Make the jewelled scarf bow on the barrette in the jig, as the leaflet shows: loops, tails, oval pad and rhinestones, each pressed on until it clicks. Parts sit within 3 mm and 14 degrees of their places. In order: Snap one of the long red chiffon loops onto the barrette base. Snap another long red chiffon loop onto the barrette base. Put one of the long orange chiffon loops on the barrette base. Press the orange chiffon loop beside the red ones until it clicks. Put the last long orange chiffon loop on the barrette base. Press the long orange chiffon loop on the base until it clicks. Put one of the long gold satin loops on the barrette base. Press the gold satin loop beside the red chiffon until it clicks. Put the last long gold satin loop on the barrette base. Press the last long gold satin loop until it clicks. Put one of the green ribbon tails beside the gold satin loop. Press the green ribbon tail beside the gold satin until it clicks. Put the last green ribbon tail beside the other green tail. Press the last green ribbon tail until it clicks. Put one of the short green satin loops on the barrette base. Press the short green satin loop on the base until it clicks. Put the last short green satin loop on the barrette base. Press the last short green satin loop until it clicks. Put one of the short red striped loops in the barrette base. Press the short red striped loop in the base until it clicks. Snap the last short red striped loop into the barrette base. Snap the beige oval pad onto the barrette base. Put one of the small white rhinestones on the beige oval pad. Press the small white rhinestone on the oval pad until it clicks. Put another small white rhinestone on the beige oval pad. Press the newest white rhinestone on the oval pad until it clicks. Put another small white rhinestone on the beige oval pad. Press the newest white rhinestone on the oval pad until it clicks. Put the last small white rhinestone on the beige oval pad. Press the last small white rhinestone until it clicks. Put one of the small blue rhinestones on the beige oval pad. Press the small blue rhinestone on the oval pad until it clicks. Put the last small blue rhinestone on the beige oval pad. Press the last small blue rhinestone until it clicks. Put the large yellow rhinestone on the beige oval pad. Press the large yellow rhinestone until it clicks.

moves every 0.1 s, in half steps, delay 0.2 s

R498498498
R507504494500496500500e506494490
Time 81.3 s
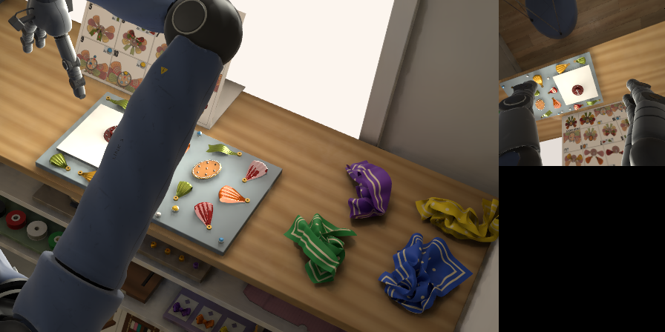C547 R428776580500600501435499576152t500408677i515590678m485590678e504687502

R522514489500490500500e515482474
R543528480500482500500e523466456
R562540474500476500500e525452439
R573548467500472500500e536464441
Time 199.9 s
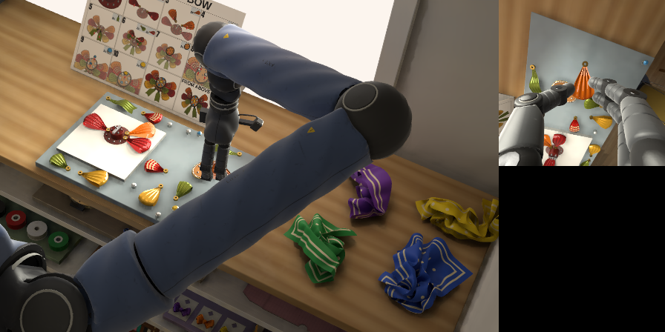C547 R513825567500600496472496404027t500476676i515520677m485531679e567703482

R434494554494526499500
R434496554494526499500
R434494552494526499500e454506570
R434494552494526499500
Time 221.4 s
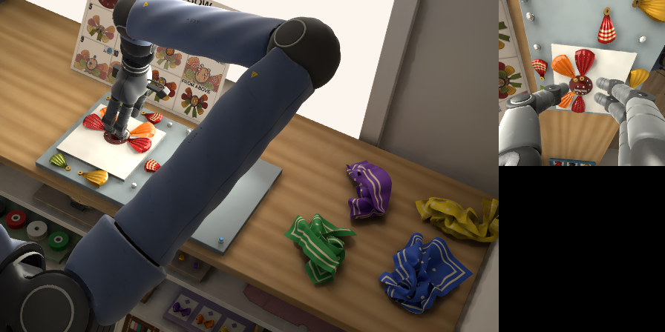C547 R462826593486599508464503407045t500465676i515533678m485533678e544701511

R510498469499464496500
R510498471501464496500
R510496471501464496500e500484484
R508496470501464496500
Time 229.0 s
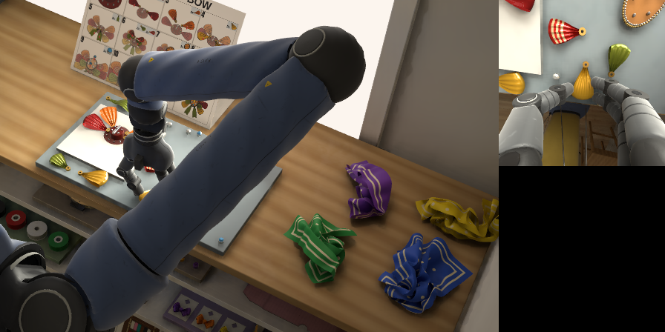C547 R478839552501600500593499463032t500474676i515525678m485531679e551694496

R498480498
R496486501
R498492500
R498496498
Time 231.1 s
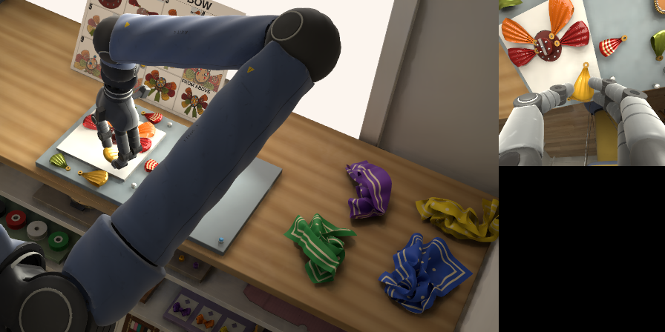C547 R454828575490599505562510422028t500475676i515520677m485531679e540695510

R451500554504532507500e478522538
R451498554504530507500
R452500552504528507500
R469516538503524505500
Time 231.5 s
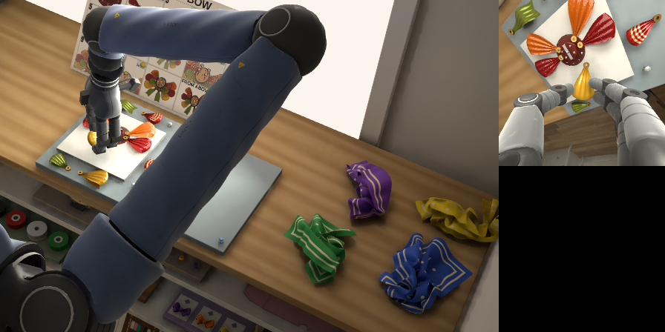C547 R444828587485598510541515410028t500476676i515520677m485531679e535700518

R486528521503516503500
R498526509503508503500
R500518502500504502500
R500508500
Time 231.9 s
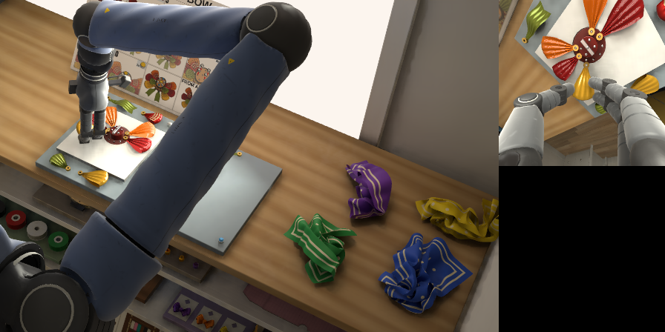C547 R439832594484598513527517405028t500476676i515520677m485531679e534706523

Rm500486496e502502502
Rt500507498i500494498m500493498
Ri500493498
Rm500493498
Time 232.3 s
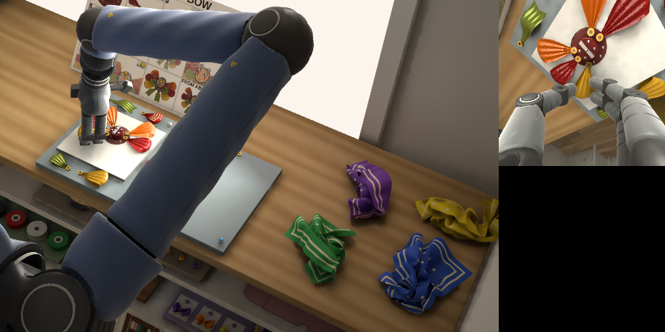C547 R439834595483598513526517405022t500479675i515522677m485526678e534706524

hold
R498498498
hold
hold
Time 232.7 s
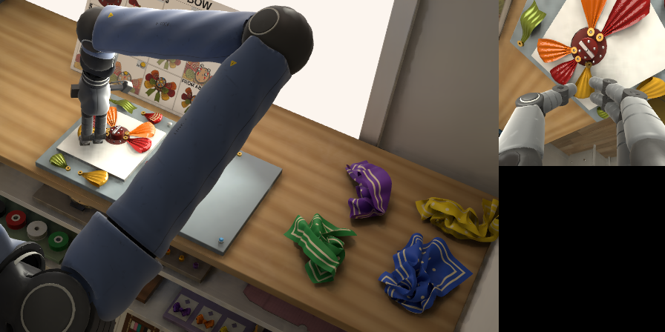C547 R439834594483598513526517405022t500480675i515522678m485526678e534706523

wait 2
R495494497500494500500
R493490495498486498500
R494488491495474497500
R497488488495466495500
R502490483493464495500
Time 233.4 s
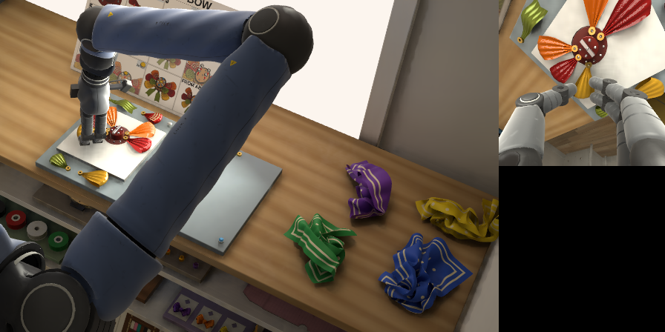C547 R438833594483598511533516407022t500480675i515522678m485526678e533705523

R504494481493464497500e485484499
R506496482493464497500
R506494482491462496500
R508496482491462496500
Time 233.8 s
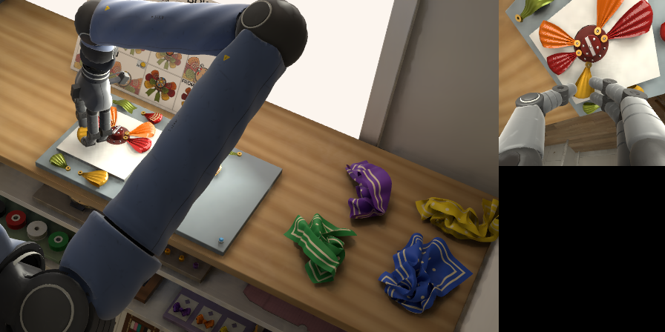C547 R439832590484599502557511418022t500480675i515522678m485526678e530700523

R509498484493464495500
R511498485493464495500
R511496487495464495500
R511496487494462493500
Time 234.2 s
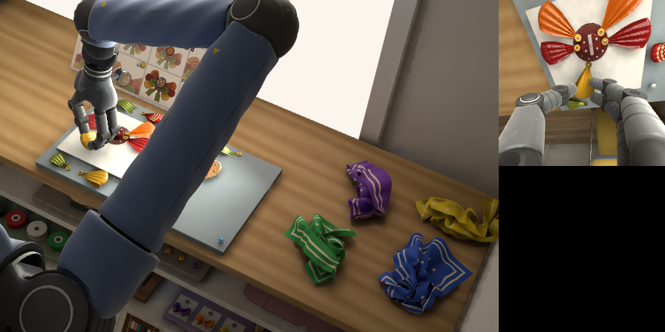C547 R442831586487599492577505437022t500480675i515522678m485526678e525697524

R511498487494462493500e457472508
R512498489494464493500
R514496491494464493500
R516498490496464493500
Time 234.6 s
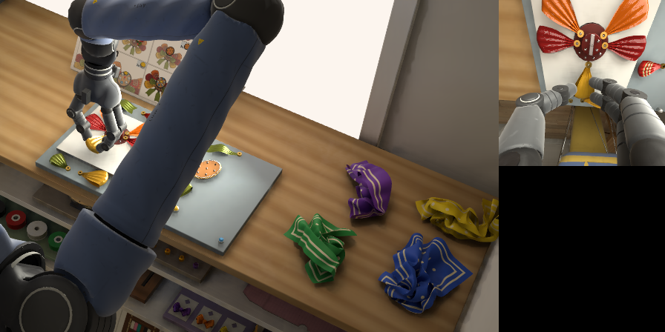C547 R445831584495599486592499461022t500480675i515522678m485526678e517691524

R517498494498464492500
R517498494496464491500
R515496495496464491500
R516498497498462490500
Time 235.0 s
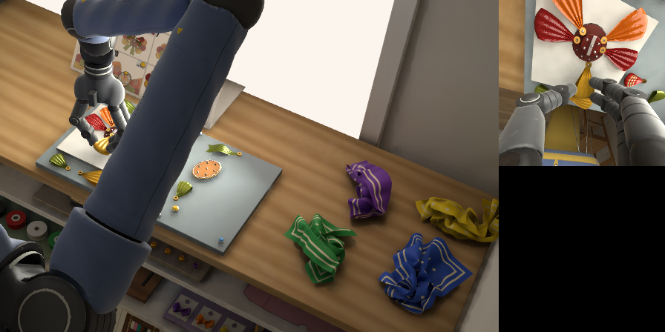C547 R450831582504598483599494487022t500480675i515522678m485526678e508685525

R518500496500462492500
R518500498500464492500e452478498
R516500500500464492500
R513500503500464490500
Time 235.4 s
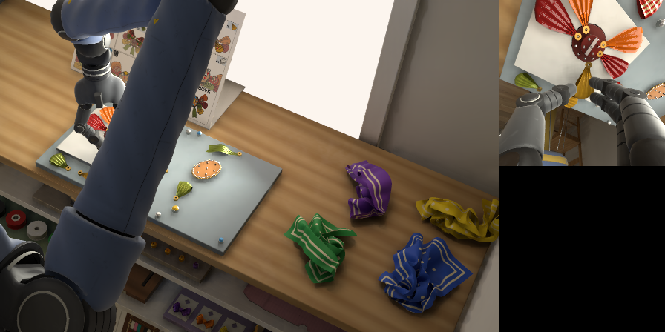C547 R454831581515598484598488515022t500480675i515522678m485526678e499680524

R511500504500464492500
R511502504500468492500
R513504503501474494500
R507508503501484496500
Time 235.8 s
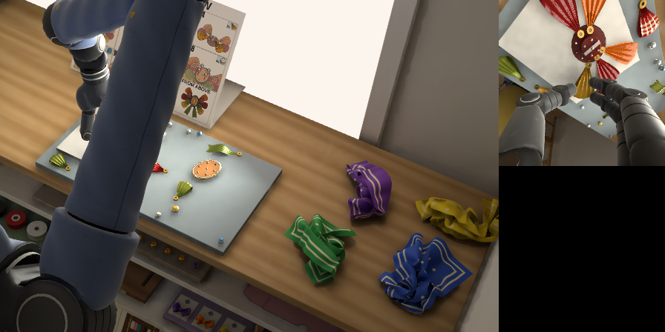C547 R458832582524596489590482541022t500480675i515522678m485526678e490676524

R500510502502492498500
hold
hold
hold
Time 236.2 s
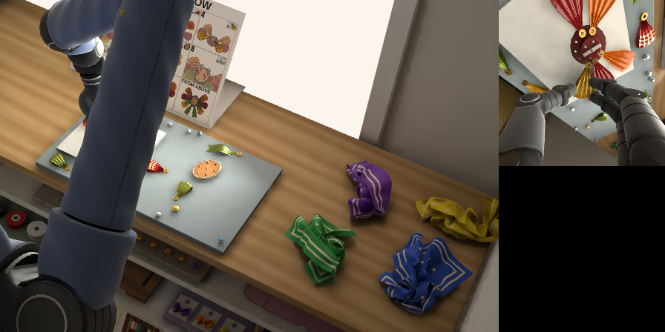C547 R459834583528596492584480550021t500480675i515522678m485526678e488676525

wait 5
R498500498
R498502498
R496504501
R496504501
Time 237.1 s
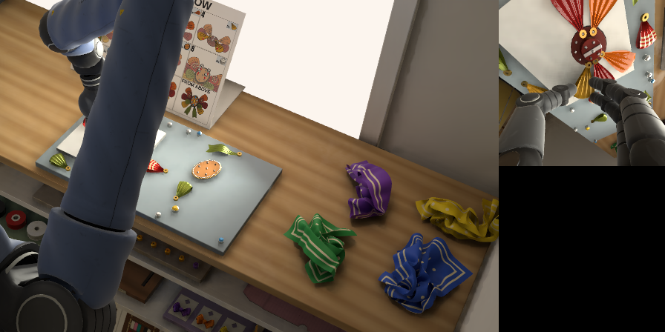C547 R459834583528596492584480550021t500480675i515522678m485526678e488676525

hold
hold
hold
hold
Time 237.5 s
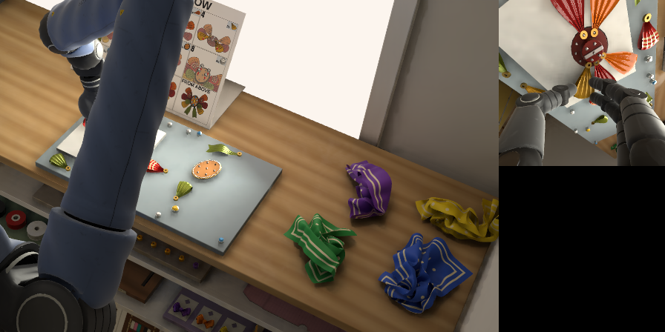C547 R459835583528596492584480550021t500480675i515522678m485526678e488677526

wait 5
R500498498
hold
hold
R498500498
hold
R497500497
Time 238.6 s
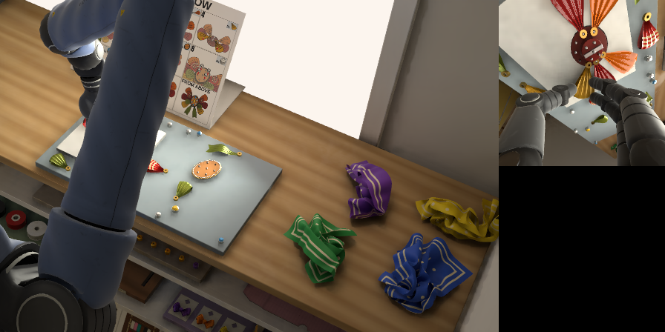C547 R460835583528596492584480550021t500480675i515522678m485526678e488677526

R498500498
R498500498
hold
hold
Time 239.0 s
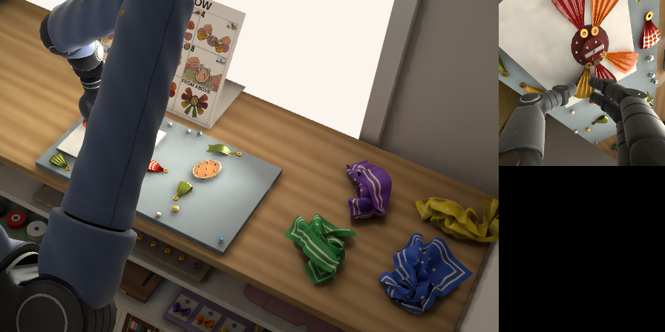C547 R460836583528596492584480550022t500480675i515521677m485526678e488677526

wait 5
R496498501
hold
R496500501
R498500500
R498500500
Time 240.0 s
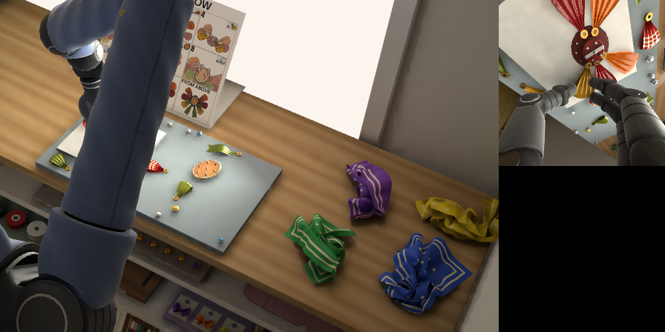C547 R459836583528596492584480550022t500480675i515521677m485526678e488677526

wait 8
R498500498
hold
R500502498
hold
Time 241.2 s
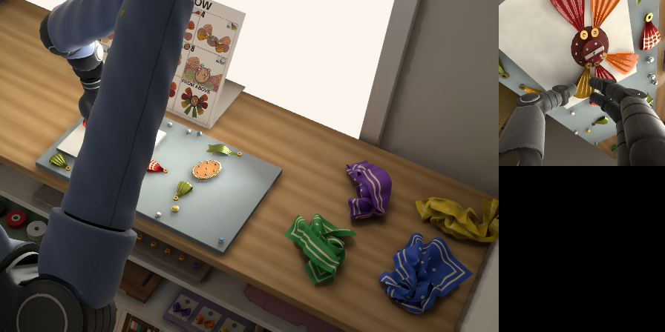C547 R459836583528596492584480550022t500479675i515521677m485526678e488678526

hold
R498500500
hold
hold
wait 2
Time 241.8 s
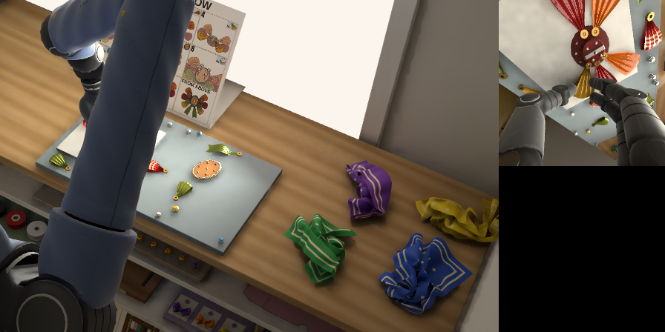C547 R460837583528596492584480550022t500479675i515521677m485526678e489678526

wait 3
Rt500496499i500499500m500501500
Ri500499500m500501500
Ri500500501m500499500
Rt500496499i500501500m500499500
Rt500494500i500501500m500499500
Rt500494501
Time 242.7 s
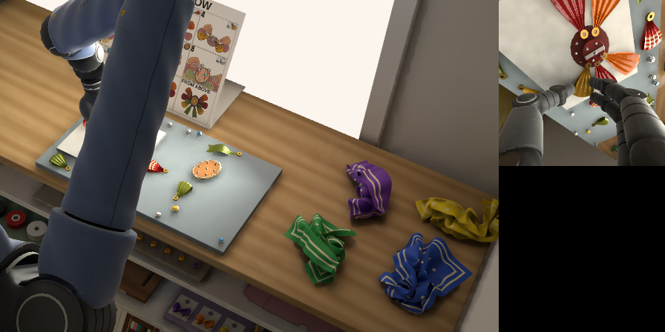C547 R460837583528596492584480550025t500475674i515521678m485526678e488678526

hold
hold
Rt500497502
hold
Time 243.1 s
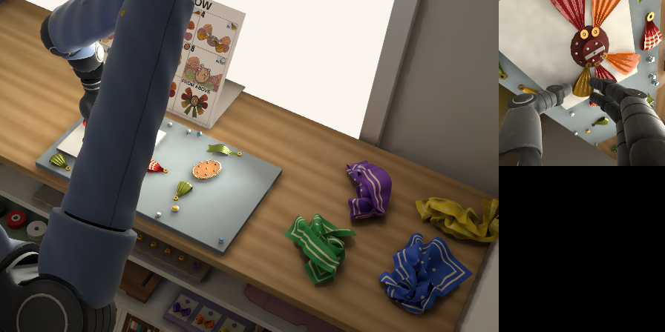C547 R460837583528596492584480550030t500471675i515521677m485525678e489678526

Rt500496502
Rt500495502
hold
R498496498t500494501
R498490498
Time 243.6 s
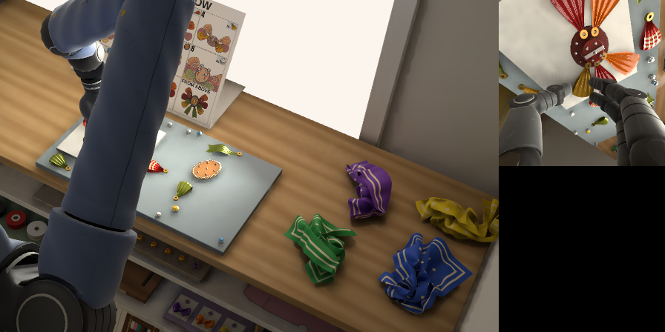C547 R460837583527596492584480550030t500471676i515521677m485525678e489678526

R496480499498500500500t500495499
R492474500496502501500t500500499
R485478505490506502500t500503500
R477488509482508504500
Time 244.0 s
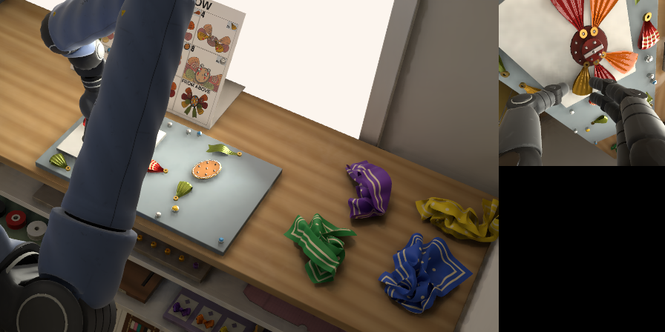C547 R459834583527596491585481550036t500465676i515521677m485525678e489676525

R476496513477510505500m500501500e488536538
R476498513478510503500e497548544
R484506510486506501500
R491510506
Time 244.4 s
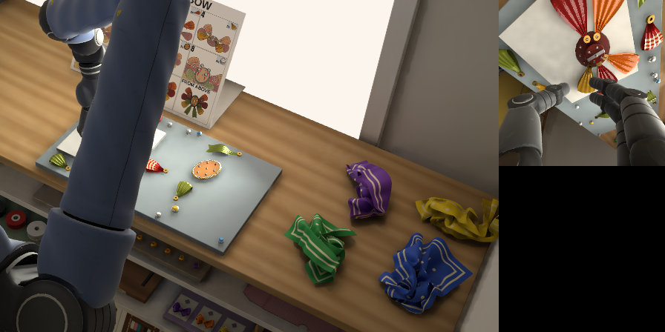C547 R455832585523595477588490546033t500468676i515521677m485526678e487682531

R495508503498500500500
R496504499
R498502498
hold
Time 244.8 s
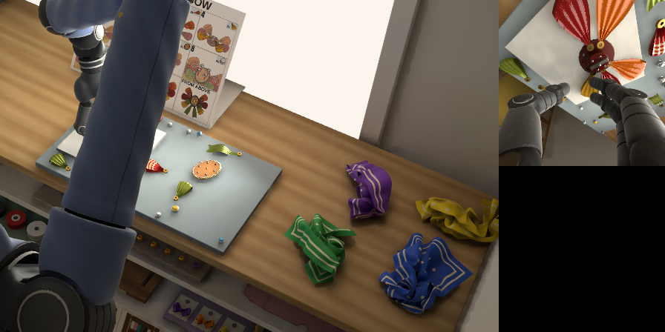C547 R454834586522594472589493545033t500468676i515521677m485526678e486685534

hold
hold
R498502500
R498504500
R498504500
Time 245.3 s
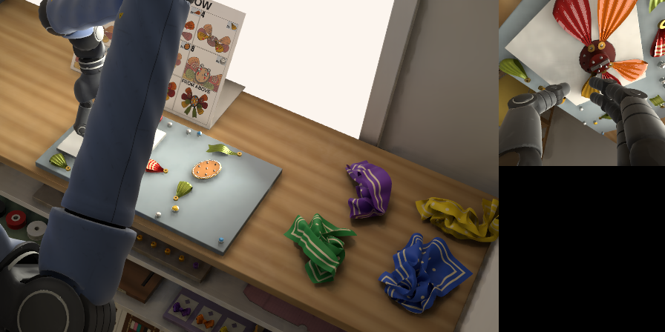C547 R454834586522594472589493545033t500468676i515521677m485526678e486686534

R498504498
R498506498
hold
R496506499
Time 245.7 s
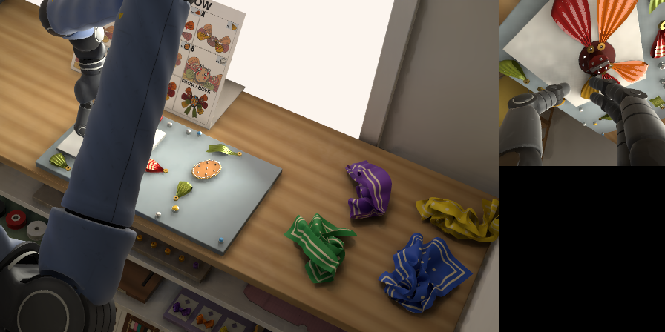C547 R454835587522594473589492545033t500468676i515521677m485526678e486686534

R496508499i500500501
hold
Ri500501501
hold
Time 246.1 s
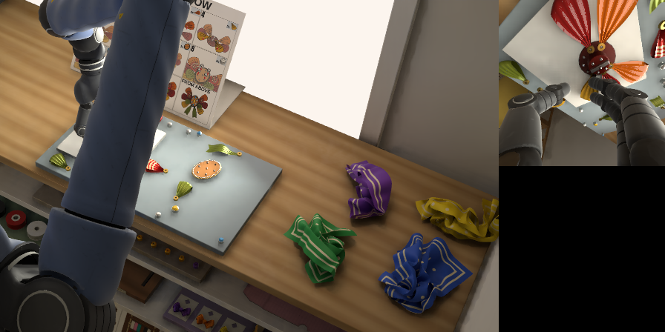C547 R454835587522594473589492545033t500468676i515520676m485526678e486687534

Ri500502501
hold
hold
hold
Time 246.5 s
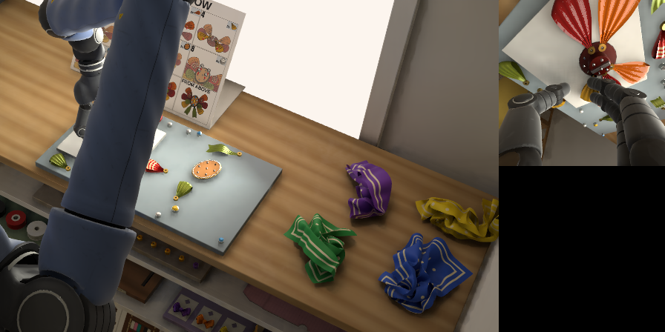C547 R454836587522594473589492545031t500468676i515518675m485526678e486687535

hold
hold
hold
hold
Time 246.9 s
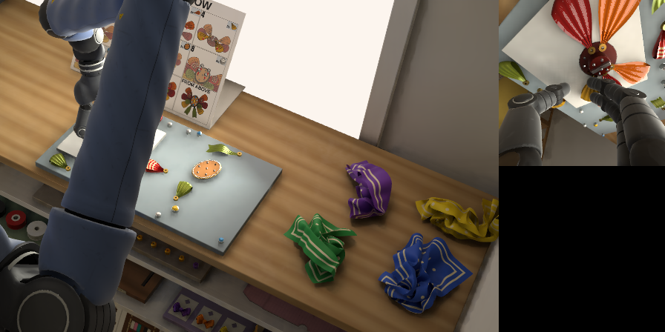C547 R454836587522594473589492545031t500468676i515518675m485526678e486687535

hold
hold
R500500500
hold
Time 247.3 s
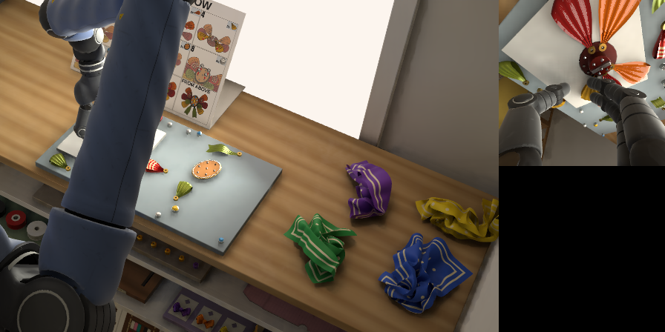C547 R454836587522594473589492545031t500468676i515518675m485526678e486687535

R500500502
hold
R500498500
hold
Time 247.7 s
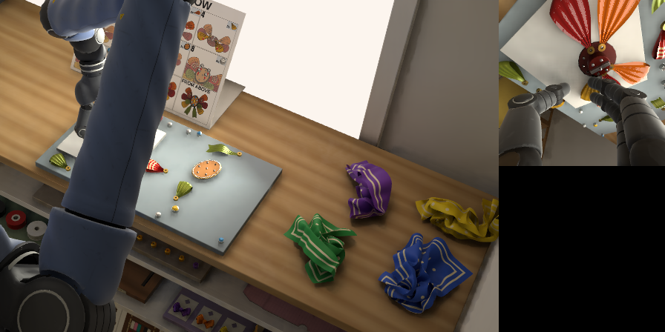C547 R454836587522594472589493545032t500468676i515519676m485526678e486687535

R498498500
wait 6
R500500500
R500502502
R500504502
hold
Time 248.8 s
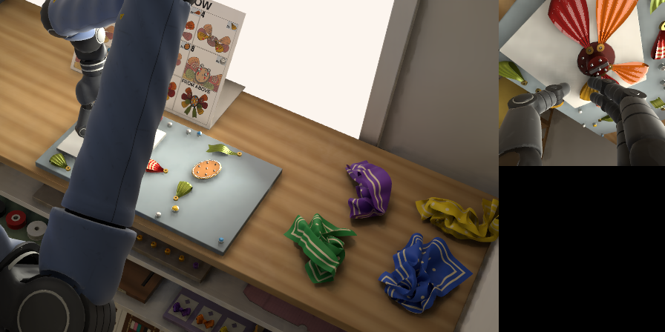C547 R455836587522594472589493545032t500468676i515518676m485526678e486687535

R498504500i500502501
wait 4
R498490498t500502501i500514504m500503501
R497478497500498500500t500502500i500517504
R493470485502488502500
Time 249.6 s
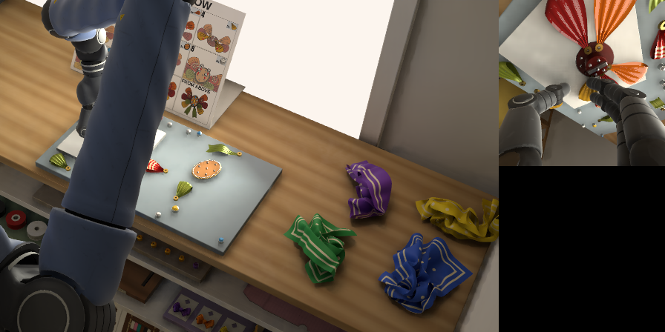C547 R455836587522594473589492545032t500468676i515519676m485526678e486687535

R490472472507476503500i500503500m500501500
R488480464511468504500i500498500
R487492462511468504500
R487498462509468504500i500498500
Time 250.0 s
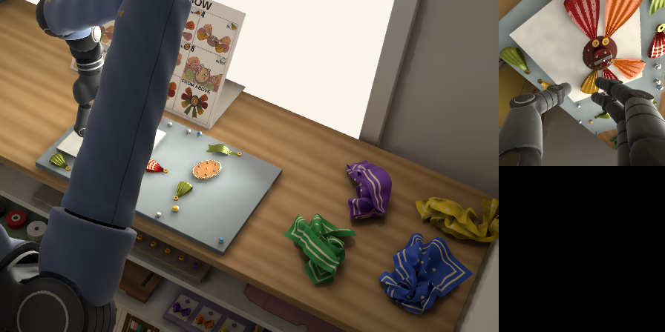C547 R454831583524595481581491558037t500470676i515531679m485529678e488680528

R487500462509466504500
R488498464511466504500
R485498462511466504500
R486498464511466504500
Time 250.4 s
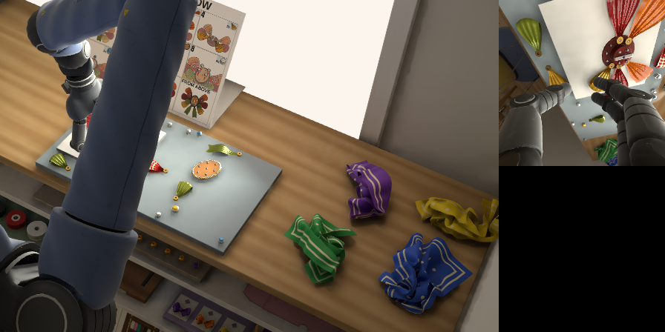C547 R451831575525597495564488576037t500470676i515529679m485529678e490674522

R488500464509466504500
R488502464509468504500
R488502464511468504500e521486475
R491506467509472504500
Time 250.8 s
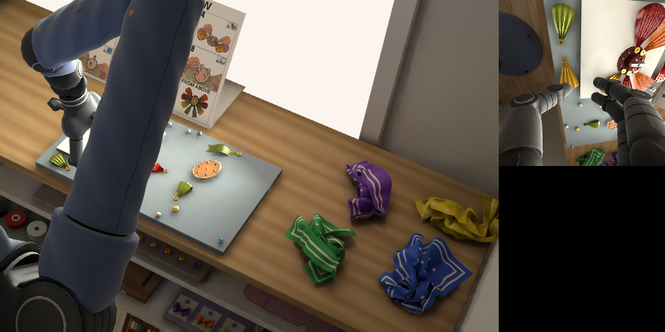C547 R449832568522597508544483588037t500470676i515529679m485529678e494670516

R492510471507476503500
R494508481505484503500
R493504487502490502500
hold
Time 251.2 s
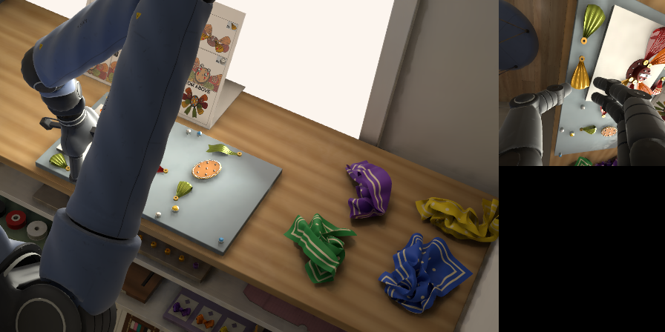C547 R447834562517597517528478594036t500470676i515529679m485529678e497668513

R495500497
hold
hold
hold
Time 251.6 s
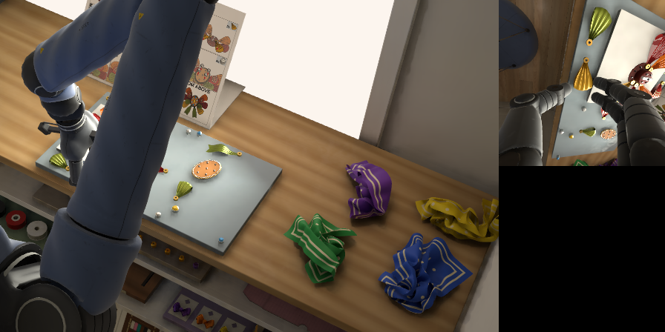C547 R447834561517597518526478594036t500470676i515529679m485529678e497669513

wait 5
R498500498
R496504499500498500500
R496508499
R496512499502498502500
R498514498502498502500e502510510
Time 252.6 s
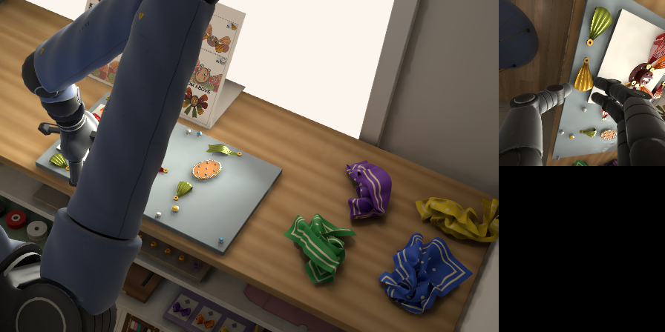C547 R447835561517597518526478594036t500470676i515529679m485529678e497669514

R498514498
R497510497
R498508498
R498506500
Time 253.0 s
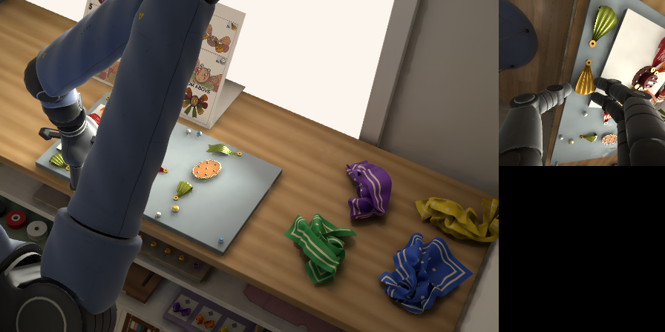C547 R447838561516597519525478594036t500470676i515529679m485529678e497671516

hold
hold
hold
R498502498
hold
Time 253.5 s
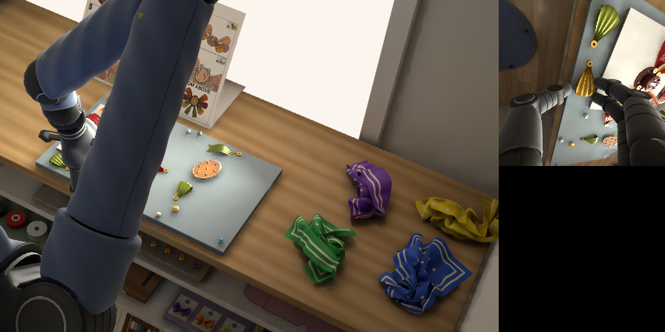C547 R447839561516597519525477594036t500470676i515529679m485528678e497671517

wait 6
R498504498498500498500m500500501
R498504498497500497500
R496504499497500495500
R496506501497500495500m500500501
R498506500497500497500
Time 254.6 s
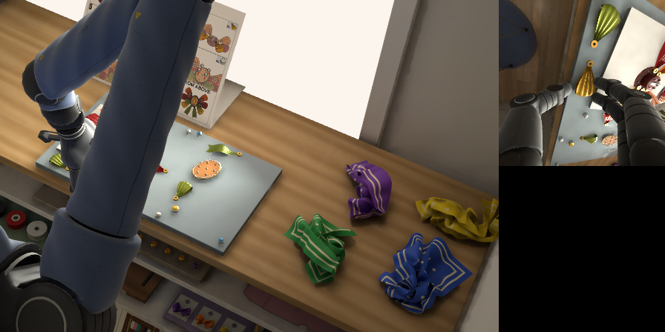C547 R447839561518597519524477594037t500470676i515529679m485529678e494671518

R498506500498500498500
hold
hold
hold
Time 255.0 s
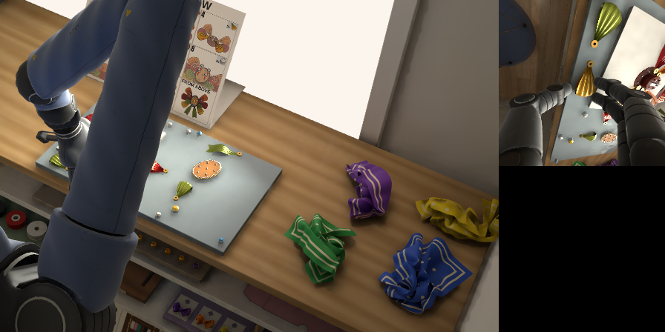C547 R447839562521596518524477594036t500470676i515529679m485529678e491671519

hold
hold
R498500498498500500500m500498500
Ri500499499
